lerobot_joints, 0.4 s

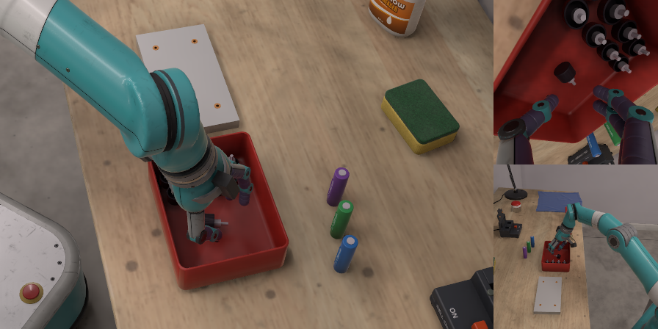R joints 97 56 46 -5 78 -123, 53 -578 47, 24 -24 -94, 97 1 25, 37, tips 0 -26 122, 10 25 123, -10 26 124. Torso joints 530. Camera -379 -769 832, 53 21 -82, 47 -88 8
{"j1.pos": 96.8, "j2.pos": 55.5, "j3.pos": 46.4, "j4.pos": -5.0, "j5.pos": 78.1, "j6.pos": -123.0, "grip.pos": 35, "thumb_x.pos": 0.0, "thumb_y.pos": -26.2, "thumb_z.pos": 122.5, "index_x.pos": 9.7, "index_y.pos": 25.4, "index_z.pos": 122.9, "middle_x.pos": -9.7, "middle_y.pos": 25.6, "middle_z.pos": 123.6, "t1.pos": 530.0}

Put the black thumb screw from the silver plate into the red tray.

{"j1.pos": 97.6, "j2.pos": 53.4, "j3.pos": 37.1, "j4.pos": -11.3, "j5.pos": 92.4, "j6.pos": -125.8, "grip.pos": 35, "thumb_x.pos": 0.0, "thumb_y.pos": -26.3, "thumb_z.pos": 122.5, "index_x.pos": 9.7, "index_y.pos": 25.5, "index_z.pos": 122.9, "middle_x.pos": -9.7, "middle_y.pos": 25.8, "middle_z.pos": 123.5, "t1.pos": 530.0}
